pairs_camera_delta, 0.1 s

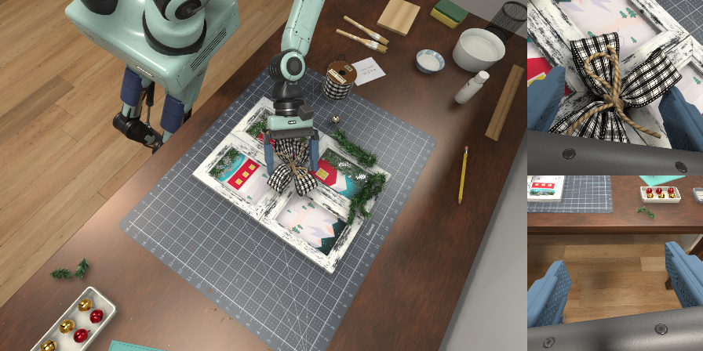R -607 -233 542, 64 73 25, -52 64 -56, 94. L 67 -19 749, 8 96 25, -99 11 -11, 94. Camera 709, 6 -42 -91

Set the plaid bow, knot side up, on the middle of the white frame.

R: position x=+0 y=+0 z=+0 | L: position x=+0 y=+0 z=+0
